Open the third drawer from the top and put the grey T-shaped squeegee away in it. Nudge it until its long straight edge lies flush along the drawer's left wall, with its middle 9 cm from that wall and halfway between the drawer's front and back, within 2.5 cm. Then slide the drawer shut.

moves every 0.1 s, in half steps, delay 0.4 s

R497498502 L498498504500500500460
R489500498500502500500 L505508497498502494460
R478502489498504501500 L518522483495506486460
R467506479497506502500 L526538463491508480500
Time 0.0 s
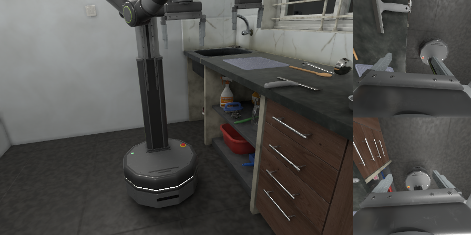C523 R508515444500600500402500480110e464485498 L584507528500600500402500479110e611451595

R456508472497508502500 L529554446486508473460
R449510467497508502500 L522560432484508470460
R445510465495508503500 L510560423484504470463
R442510464496510505500 L504558420485500471500
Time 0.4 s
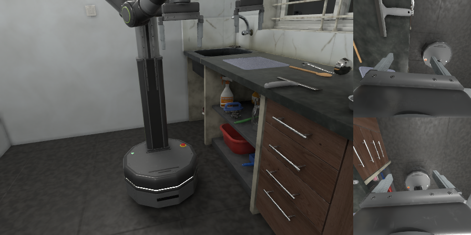C523 R505515442499600499402499482110e462486496 L588512523509600496402508483087e608468593

R441510467496510505500 L502556417487500470500
R441508470495510503500 L501552420490498468500
R439508471496510505500 L503548426495498465500
R439506471496510505500 L506544433500498461500
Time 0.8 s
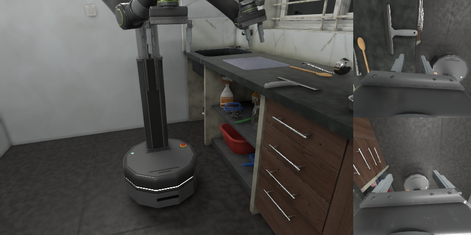C523 R493518433496600496401495489110e456487492 L591526507529595485405526484036e588504580

R439506471496510505500 L507538442505498461500
R439506474496510505500 L507532449509498463500
R437504475496510505500 L505528453510500464500
R437502475496510505500 L503524454510502464500
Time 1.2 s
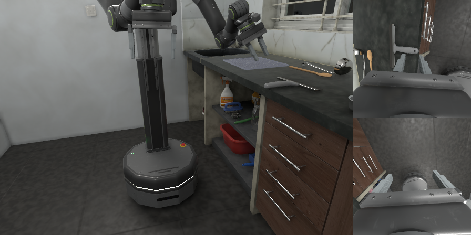C523 R480520426492599494400492497110e449489489 L593538490551584483414549482036e561522566

R435502476495508506500 L500524454511502463500
R435504479495508506500 L498524451509502463500
R436502481496510505500 L496524447507504464500
R443500483496508505500 L495526446505506465500
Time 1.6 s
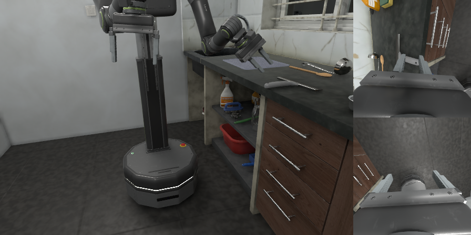C523 R467521419488599492401488505110e441490486 L594545479572569489430571486036e544525555

R449500486498506504500 L495528446501506466500
R462500490498506504500 L493526454498506472500
R474500494 L495518467497506481500
R484498498498502501500 L498510482497504488500
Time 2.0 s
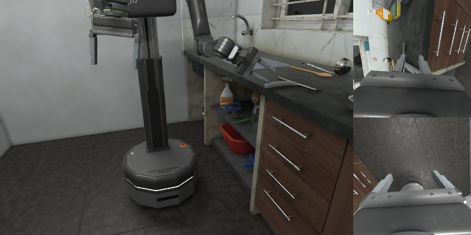C523 R454522414483598490402484512110e434491484 L593551467588548492452587493036e535523545

hold
hold
hold
hold
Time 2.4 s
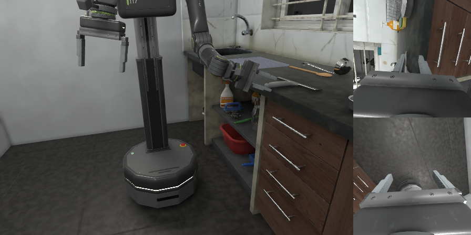C523 R447523412481598489403483515110e430491483 L592555459594532488467594493036e533520537

hold
R498498504 L499496503
hold
hold
R498496504
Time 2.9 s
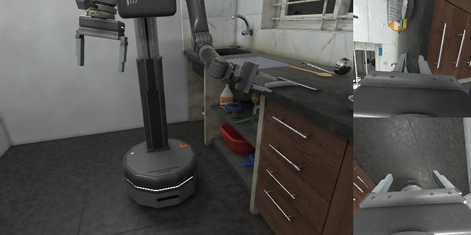C523 R447523412481598489403483515110e430491483 L593556459594532488467594493036e533520537

hold
R499500503
R499504503 L499504503
R499512503e502508496 L499512503e502510492
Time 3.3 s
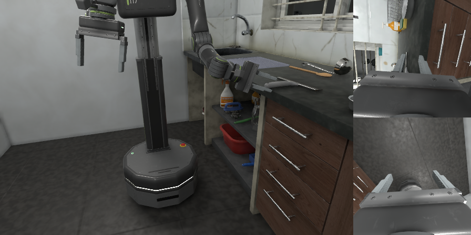C523 R447522412481598489403483515110e430491483 L593555459594532488467594493036e533520537

R499522503e501522494 L499522503e503524493
R499532503e501530494 L499532503e503534493
R499538503e502534496 L498538501e502534492
R499546503e502538499 L498544501e502534489
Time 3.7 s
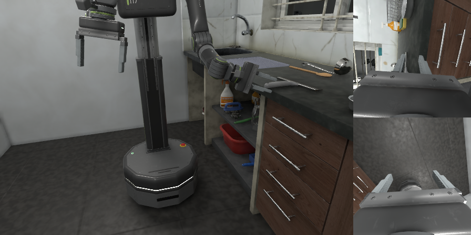C523 R447524412481598489403483515110e430493483 L593557459594532488467594493036e533521537

R499548503e502538499 L499546503e502534489
R498542504e501536497 L499542503e502536492
R498540504e501536497 L499540503e502536492
R499540503e501534497 L499540503e502536492
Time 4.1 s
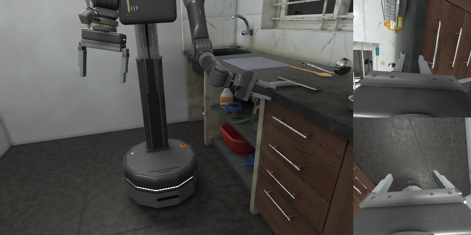C523 R447533412481598489403483515110e430501483 L593566459594532488467594493036e533529536

R499538503e501534494 L498536501e502536492
R499538503e501534494 L498534501e502536492
R498540501e501534497 L499538503e502536492
R497538502e499534496 L499538503e502536492
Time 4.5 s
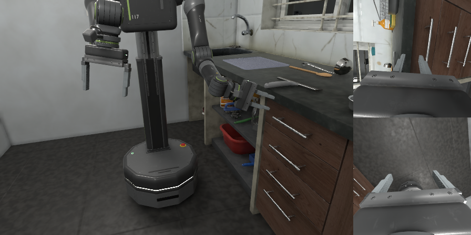C523 R447543412481598489403483515110e430511483 L593576459594532488467594493036e533538536

R498538504e501534497 L499538503e502536492
R499536503e502534496 L499536503e502534492
R499534503e502532496 L499534503e502534492
R499534503e501532494 L498532501e502534492
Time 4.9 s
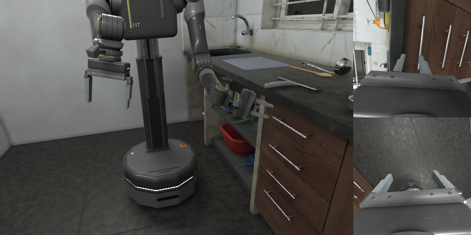C523 R447552412481598489403483515110e430520483 L593585459594532488467594493036e533547536

R499536503e502534496 L498536501e502536492
R499538503e502534496 L499538503e502536492
R499536503e502534496 L499536503e503536493
R499538503e501534497 L499536503e503536493
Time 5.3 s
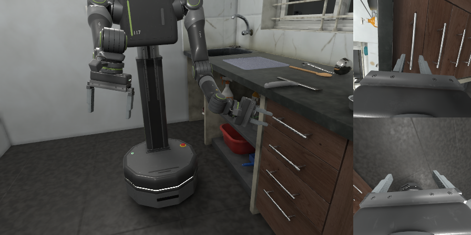C523 R447561412481598489403483515110e430528483 L593593459594532488467594493036e533556536

R498538501e501534497 L499538503e502536492
R498538501e501534497 L498538501e502536492
R499538503e501536497 L498538501e502536492
R499536503e502534496 L499536503e501536494
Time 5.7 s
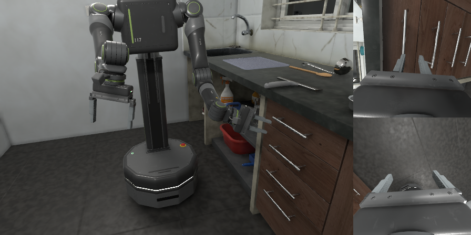C523 R447569412481598489403483515110e430537483 L593602459594532488467594493036e533565536

R499532503e501532494 L499530503e502536496
R499522503e501528494 L499522503e502536496
R498512501e501516494 L499512503e501520494
R498502501
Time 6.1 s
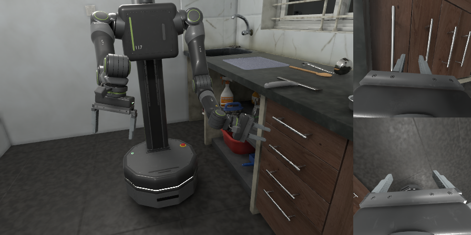C523 R447578412481598489403483515110e430546483 L592611459594532488467594493036e533574536

hold
hold
hold
hold
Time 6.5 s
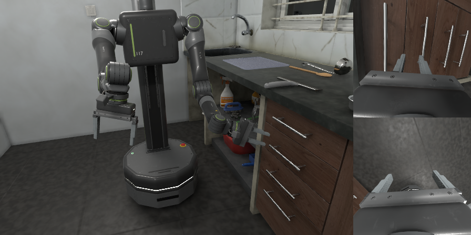C523 R447582412481598489403483515110e430550483 L593615459594532488467594493036e533579537

R499500503 L500500500
R499506503e501504497 L500506500e502504492
R499518503e501514497 L498514501e501516494
R499528503e501526497 L499526503e501528494
R498536501e501532497 L499536503e501534494
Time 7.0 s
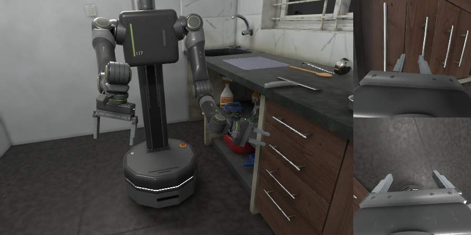C523 R447582412481598489403483515110e430550483 L593615459594532488467594493036e533579537

R498544501e502538499 L499546503e502536492
R499550503e502540499 L498550501e502534489
R499546503e502538499 L500542500e500534490
R499538503e501536497 L500536500e503536493
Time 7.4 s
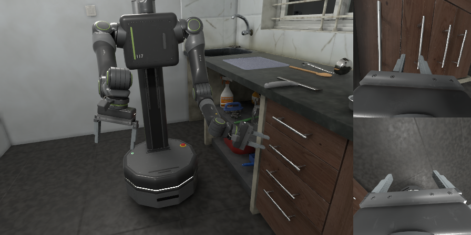C523 R447588412481598489403483515110e430557483 L593621459594532488467594493036e533585537

R499536503e501536497 L499536503e501538494
R498538501e501536497 L499538503e501536494
R498538501e501534497 L499538503e501536494
R499538503e501534497 L498538501e500536493
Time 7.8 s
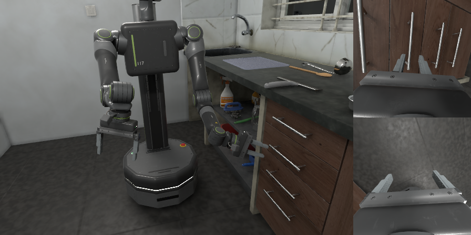C523 R447598412481598489403483515110e430566483 L593631459594532488467594493036e533593536

R499536503e501534497 L498536501e501536494
R499536503e501534497 L498536501e501536494
R498538501e501536497 L499538503e501536494
R498538501e501536497 L501538502e501536494
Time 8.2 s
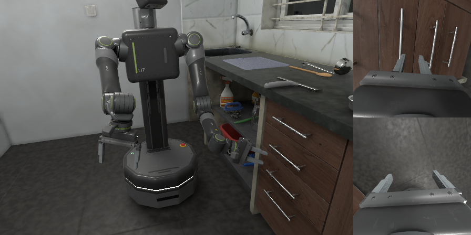C523 R447607412481598489403483515110e430575483 L593640459594532488467594493036e533602536

R499536503e501536497 L501536502e501536494
R499536503e501536497 L498536501e501536494
R499538503e501536497 L498536501e501536494
R498538501e501534497 L498536501e501536494
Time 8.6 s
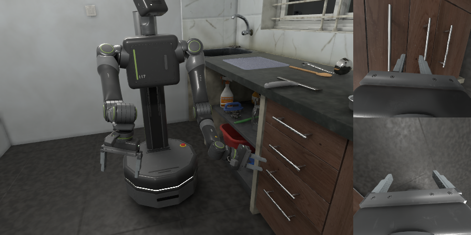C523 R447616412481598489403483515110e430584483 L593649459594532488467594493036e533611536

R500536500e501534497 L501534502e501536494
R501532502e502534496 L501532502e502538496
R499522503e501532494 L499524503e502538499
R499510503e501518494 L498512501e501522497
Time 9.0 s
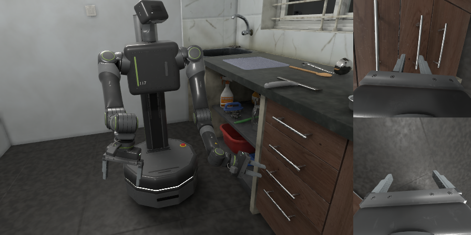C523 R447625412481598489403483515110e430592483 L592658459594532488467594493036e533620536

hold
hold
hold
R498502501
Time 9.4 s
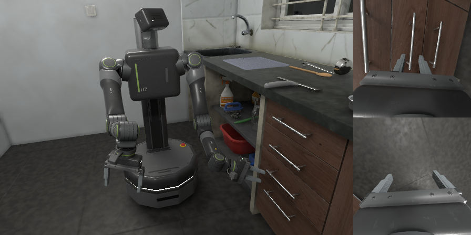C523 R447630412481598489403483515110e430599483 L593664459594532488467594493036e533628536

hold
L510500500
L530506494
L545510489
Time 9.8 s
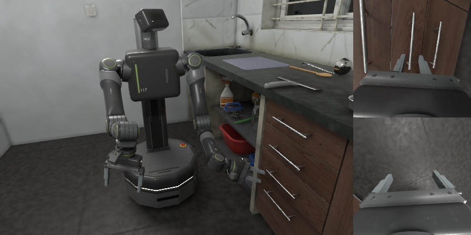C523 R447630412481598489403483515110e430599483 L592663459594532488467594493036e533628536

L553514488
L553514488
L548514492
L540512495
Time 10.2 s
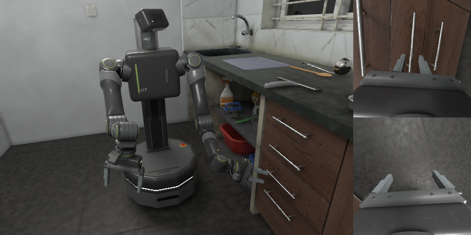C523 R447630412481598489403483515110e430599483 L598665457594532488467594493036e537625534

L533508499
L523504499
L510502500
hold
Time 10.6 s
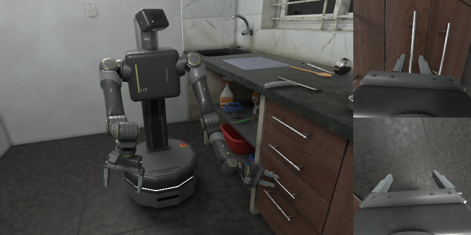C523 R447630412481598489403483515110e430599483 L609669455594532488467594493036e544620527

hold
L498496504500500500495
hold
L499498503
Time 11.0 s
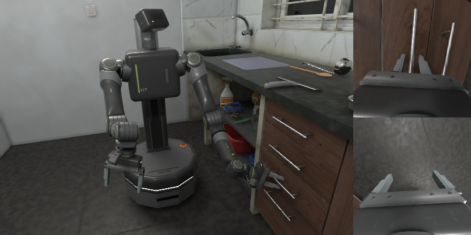C523 R447630412481598489403483515110e430599483 L613670455594532488467594493036e545617525

hold
L499496503500500500505
L499496503500500500505
L499496503500500500505
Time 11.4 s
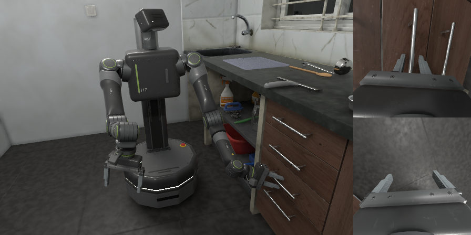C523 R447630412481598489403483515110e430599483 L612670455594532488467594493035e545618525

L499496503500500500505
L498496504500500500505
L498496504500500500505
L498496501500500500505
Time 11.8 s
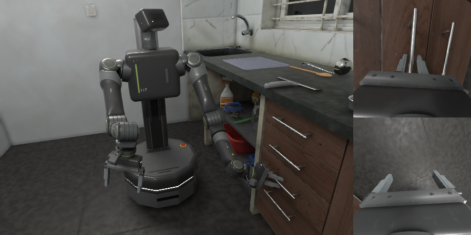C523 R447630412481598489403483515110e430599483 L613670455594532488467594493025e545618525

L498496501500500500505
L498496501500500500505
L497500502500500500505
hold
